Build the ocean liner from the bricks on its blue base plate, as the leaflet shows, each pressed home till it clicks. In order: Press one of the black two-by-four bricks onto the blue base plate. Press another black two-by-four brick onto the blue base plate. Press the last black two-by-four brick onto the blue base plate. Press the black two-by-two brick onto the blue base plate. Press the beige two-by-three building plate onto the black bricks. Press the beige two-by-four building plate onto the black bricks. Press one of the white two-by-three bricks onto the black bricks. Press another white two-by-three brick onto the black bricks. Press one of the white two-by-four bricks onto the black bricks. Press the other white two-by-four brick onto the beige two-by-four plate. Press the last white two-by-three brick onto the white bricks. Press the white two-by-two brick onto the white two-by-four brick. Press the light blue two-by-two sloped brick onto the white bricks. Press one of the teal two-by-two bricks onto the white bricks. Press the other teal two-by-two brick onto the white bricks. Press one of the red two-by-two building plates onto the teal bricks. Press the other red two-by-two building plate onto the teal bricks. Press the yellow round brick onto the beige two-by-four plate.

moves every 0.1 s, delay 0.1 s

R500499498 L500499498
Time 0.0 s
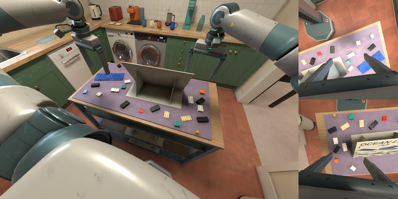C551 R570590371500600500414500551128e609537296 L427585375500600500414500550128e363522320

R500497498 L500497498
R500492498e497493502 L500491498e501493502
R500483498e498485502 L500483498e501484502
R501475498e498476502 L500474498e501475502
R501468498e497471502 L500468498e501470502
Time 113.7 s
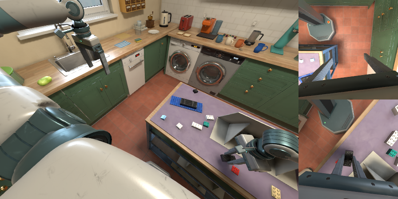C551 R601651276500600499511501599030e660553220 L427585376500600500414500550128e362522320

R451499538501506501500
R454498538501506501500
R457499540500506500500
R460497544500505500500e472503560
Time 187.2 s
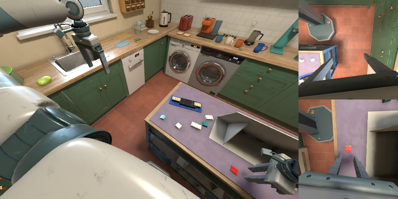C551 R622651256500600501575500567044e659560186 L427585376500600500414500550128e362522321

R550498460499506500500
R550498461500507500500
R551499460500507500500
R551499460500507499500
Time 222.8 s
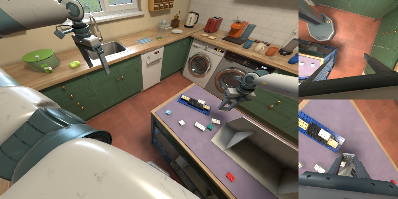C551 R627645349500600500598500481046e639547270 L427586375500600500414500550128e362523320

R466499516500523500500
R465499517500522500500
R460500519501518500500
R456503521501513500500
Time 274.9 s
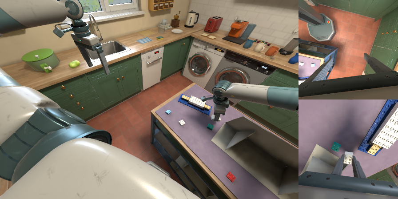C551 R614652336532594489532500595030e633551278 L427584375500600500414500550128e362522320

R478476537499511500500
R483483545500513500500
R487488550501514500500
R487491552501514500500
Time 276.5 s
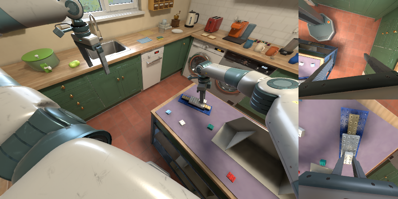C551 R601649369529594481555500584030e599559302 L427585375500600500414500550128e363522319

R500501497
hold
hold
hold
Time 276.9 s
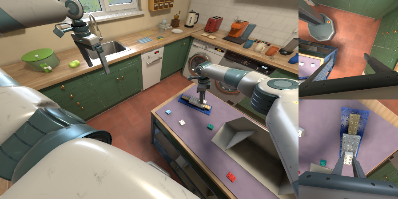C551 R600650369528594481555500584030e600560302 L427584375500600500414500550128e363522320

R501500498
R501501498
R501502498
R501503498
hold
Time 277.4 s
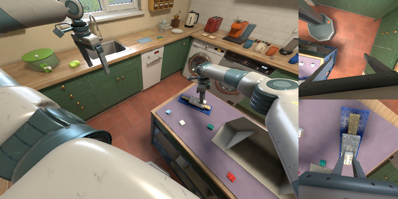C551 R601650369528594481555500584030e600560302 L427584375500600500414500550128e363522320

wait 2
R500503498
R500506498
R500509498
R500512498
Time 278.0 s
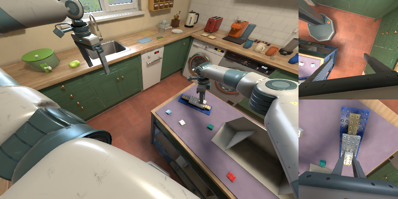C551 R601651369529594481555500584030e599561302 L427585375500600500414500550128e363522320

R500514498
R500515498
hold
hold
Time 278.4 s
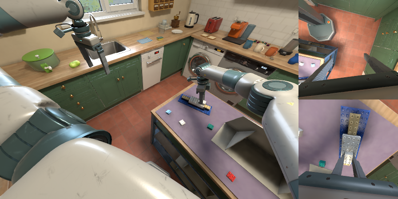C551 R601652370529594481555500584030e599562303 L428585376500600500414500550128e364522321

hold
R500510497
R499505497
R499501497
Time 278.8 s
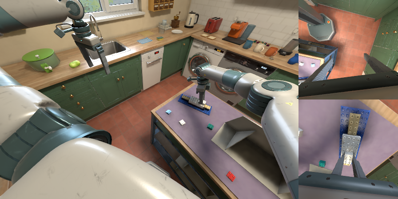C551 R601652370529594481555500584030e599562303 L428585376500600500414500550128e364522321

R499498498
R499496498
hold
hold
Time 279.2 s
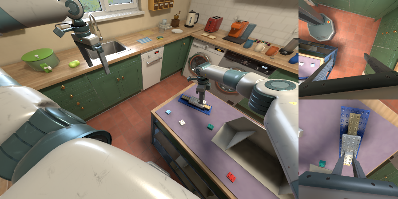C551 R600651368529594481555500584030e599561302 L427584375500600500414500550128e363522320

R500496497
hold
hold
hold
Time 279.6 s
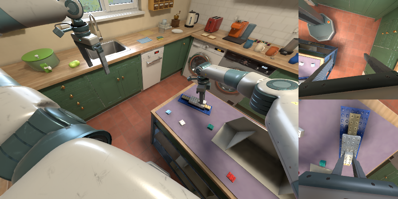C551 R600651368529594481555500584030e600560302 L427584375500600500414500550128e363522319

R500500499
R500501499
hold
hold
hold
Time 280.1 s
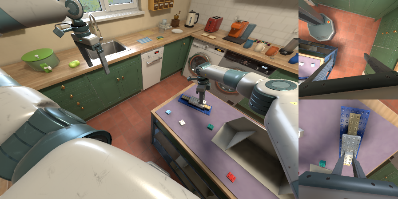C551 R601651368529594481555500584030e599561302 L427584375500600500414500550128e363522319

R500499498501500501515
R500499498501500501513
hold
R500499498500500500500
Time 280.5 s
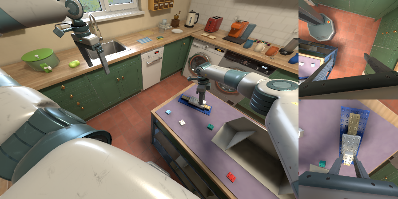C551 R600651368528594482555500584043e600561301 L427584375500600500414500550128e363522319

hold
R500496498
R501491498
R501481498
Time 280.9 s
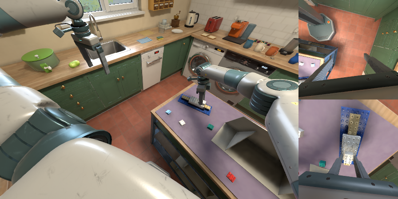C551 R600651368528594481555500584043e600561302 L427584375500600500414500550128e363522319

R501473498
R500477499
R500486499
R500496498
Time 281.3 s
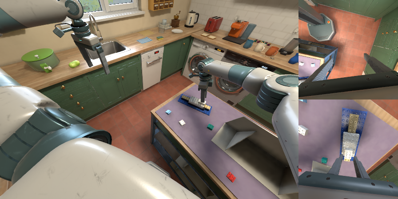C551 R601644369528594482555500584043e602556301 L427584375500600500414500550128e363522320

hold
hold
R492499491501502501500
R483498482502505503500
R470497473504508505500e522487488
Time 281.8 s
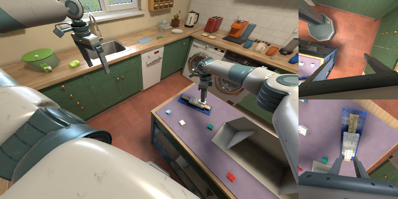C551 R600643368528594481555500583043e602555301 L427584375500600500414500550128e363522319

R462496467505511507500
R456498463506513508500
R455500461507515508500
R455504461507516508500
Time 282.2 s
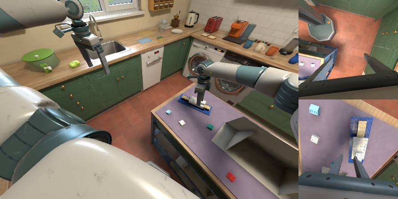C551 R589643359520597484564499577043e611551296 L427585375500600500414500550128e363522320

R457508460508516508500
R458511460508516508500
R460512460508516508500
R460514462507515508500
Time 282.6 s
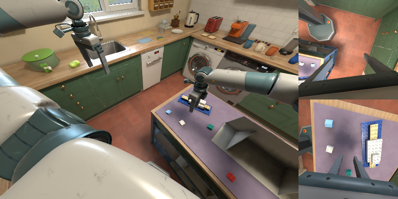C551 R574645346510599491577498564043e620550290 L427585375500600500414500550128e363522320

R461516465506513507500
R467516471505510505500
R475514478503507503500
R486509487502503502500
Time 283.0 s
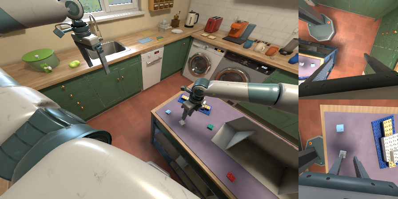C551 R561650334501600498586500551043e624555287 L427585375500600500414500550128e363522320

hold
R498501497
hold
hold
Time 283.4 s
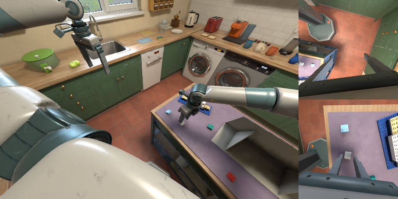C551 R557653331500600500588500548043e624557286 L427585375500600500414500550128e363522320

R500505497500501500500
R500511495e497505502
R500518495
R500520496
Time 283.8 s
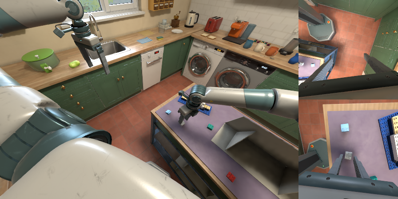C551 R557655330500600500588500548043e624558286 L427585375500600500414500550128e363522320

R500519498
R500515498
R500510499
R500506499
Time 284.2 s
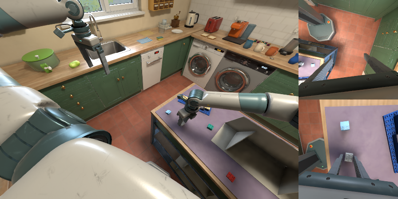C551 R557662330500600500588500548043e623562287 L427585375500600500414500550128e363522320

hold
hold
hold
R500499498500501500460
R500499498500500500460
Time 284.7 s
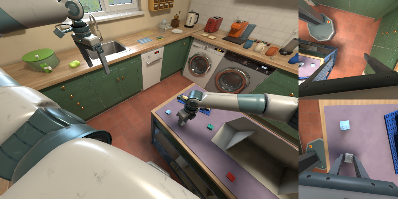C551 R557663330500600500588500548043e623563287 L427585375500600500414500550128e363522320

R500499498500500500462
hold
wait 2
R501488499
R502476501
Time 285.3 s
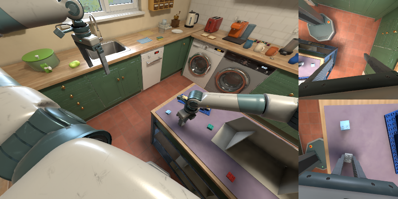C551 R557663330500600500588500547030e623563287 L427585375500600500414500550128e363522320

R508466511500497500500
R513463522500493500500
R520464534500489500500
R525467541500487500500
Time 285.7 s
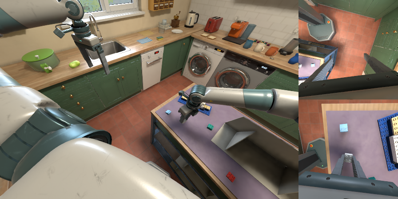C551 R559654333500600500587500550030e624557287 L427585375500600500414500550128e363522320

R530474545500485500500
R534480547500483500500
R537487547501482500500
R538490547501480500500
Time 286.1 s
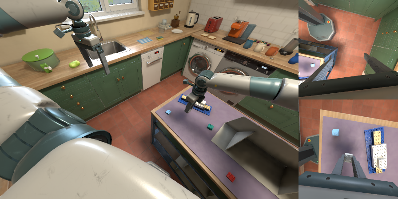C551 R568645348500600499577501564030e623553288 L427585375500600500414500550128e363522320

R539492547501480500500
R539494547501480500500
R541500543501486499500
R539509538
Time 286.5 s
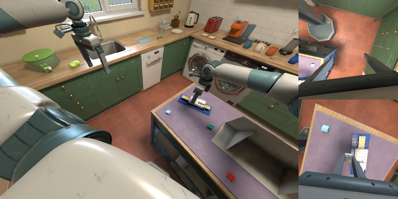C551 R581642365499600499560502580030e618554291 L427585375500600500414500550128e363522320

R528517525
R514522512
R504517502
hold
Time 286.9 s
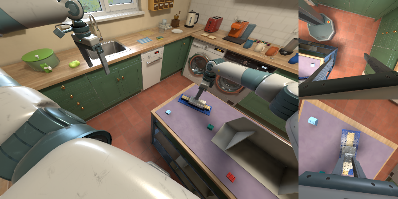C551 R591646375499600499555501584030e612559295 L427585375500600500414500550128e363522319

hold
hold
hold
R501500497
R502501495
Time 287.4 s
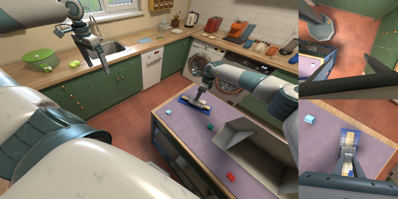C551 R591649375500600500555500584030e612561295 L427585375500600500414500550128e363522320

R503502495
R502502495
R501502497
hold
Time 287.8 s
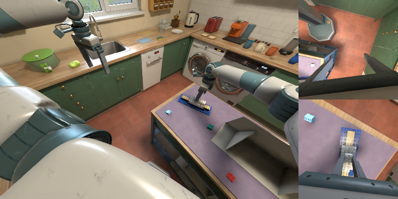C551 R592650374500600500555500584030e613561294 L427585375500600500414500550128e363522320

hold
hold
hold
R500500497
R501501496
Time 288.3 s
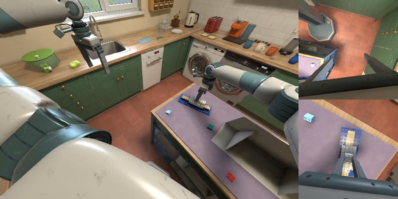C551 R592650374500600499555500584030e613561294 L427585375500600500414500550128e363522320

R501502496
R501503497
hold
hold
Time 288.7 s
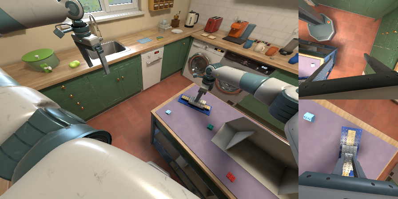C551 R592651374500600500555500584030e613562294 L427585375500600500414500550128e363522320

hold
R500503498
R500506498
R500508498
R500510498
R500512498
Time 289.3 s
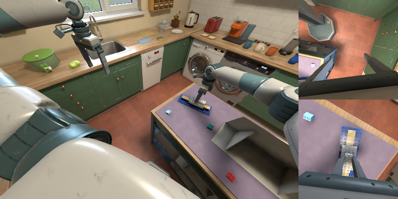C551 R592652374500600500555500584030e613562294 L427585375500600500414500550128e363522320

R500513498
R500514498
hold
hold
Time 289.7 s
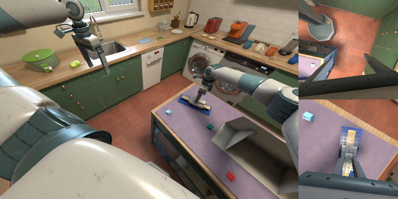C551 R593652375500600500555500584030e613563295 L427585376500600500414500550128e363522321

R500510498
R500506497
R500502497
R500499497
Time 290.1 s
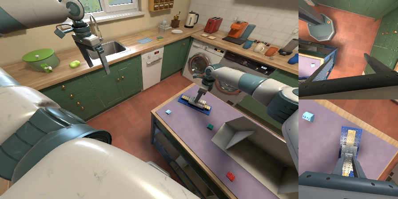C551 R593652374500600500555500584030e613563295 L427585376500600500414500550128e363522321

R500497498
hold
hold
hold
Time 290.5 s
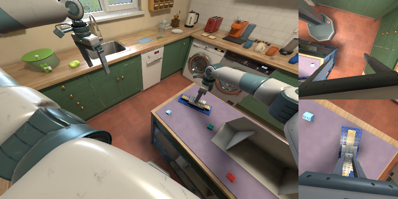C551 R592652374500600499555500584030e613562294 L427585375500600500414500550128e363522320

hold
R500498498
R500498498
hold
R500499498
R500500498
hold
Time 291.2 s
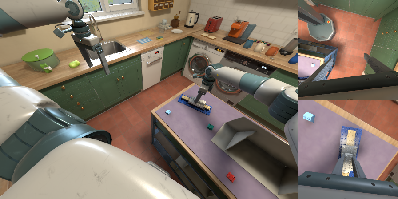C551 R592652373500600500555500584030e613562294 L427585375500600500414500550128e363522320

hold
hold
R500499499500500500515
R500499499500500500513
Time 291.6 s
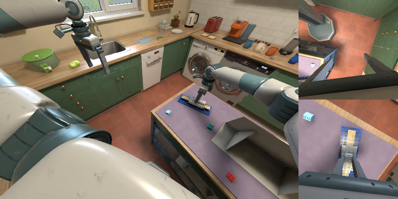C551 R592652373500600500555500584030e613562294 L427585375500600500414500550128e363522320

hold
hold
R500499498
R501497497
R501492497
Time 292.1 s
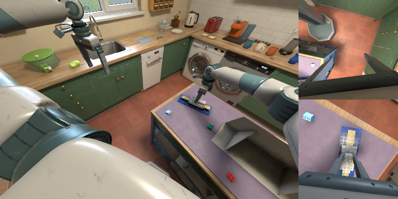C551 R592652374500600499555500584043e613562294 L427585375500600500414500550128e363522320

R500482498
R500474499
R500477499
R500486498
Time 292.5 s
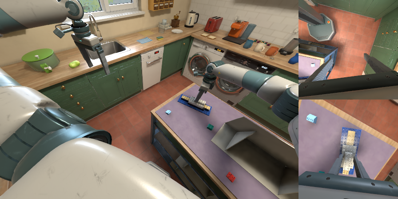C551 R592646374500600500555500584043e614559293 L427585375500600500414500550128e363522320

hold
hold
hold
R491498495
R479497492500501500500e496495503
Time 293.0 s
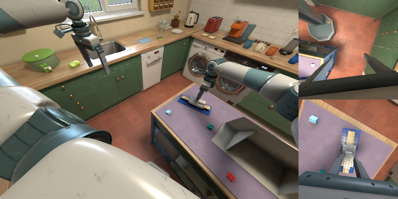C551 R592644373500600499555500584043e615558293 L427585375500600500414500550128e363522320

R463496487500503500500
R452496483500504500500
R445497480500504501500
R444499480500505501500
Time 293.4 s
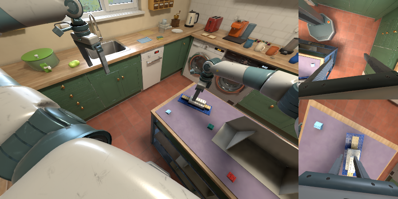C551 R582642370500600500557500582043e614554294 L427584375500600500414500550128e363522319

R444504479500506501500
R445509479500507500500
R445511479500508500500
R444512478500509500500
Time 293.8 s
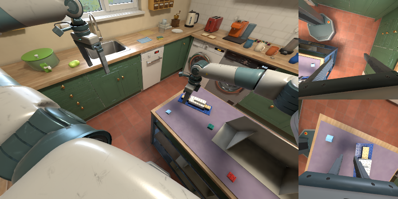C551 R563643364500600500562500578043e610553296 L427584375500600500414500550128e363522320

R445514478500509501500
R447517478500508501500
R457517482500506501500
R468514486500504500500
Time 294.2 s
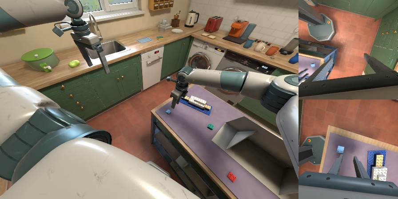C551 R544648357500600500570500571043e603556300 L427584375500600500414500550128e363521320

R482508491
hold
hold
hold
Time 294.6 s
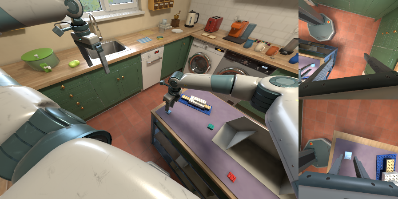C551 R536652353500600500572500569043e599558302 L427584375500600500414500550128e363521320

R501505498
R501511498
R501518497
R501520497
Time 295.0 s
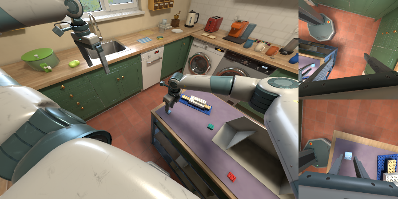C551 R536655353500600500572500569043e599559302 L427584375500600500414500550128e363521320

R501519498
R501515499
R501509499
R500506498
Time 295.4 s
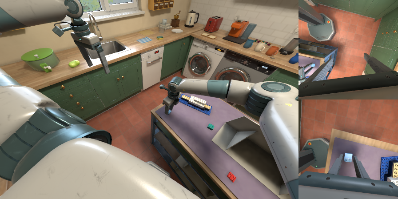C551 R536661353500600500572500569043e598563302 L427584375500600500414500550128e363521320

hold
hold
R501499499
hold
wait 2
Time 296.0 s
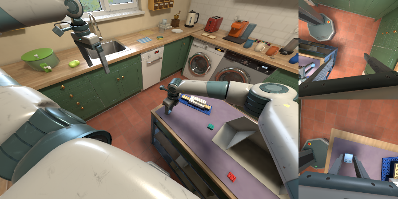C551 R536662353500600500572500569043e598565302 L427584375500600500414500550128e363521320

R500499498500501500460
R500499498500501500460
R500499498500500500465
hold
hold
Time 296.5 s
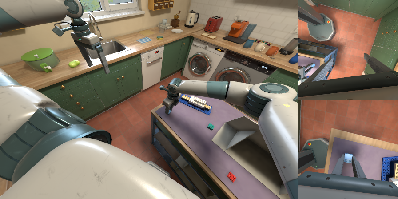C551 R536662353500600500573500568030e598565302 L427584375500600500414500550128e363521320

hold
R500488499
R502477501
R511466506500498500500e506477499
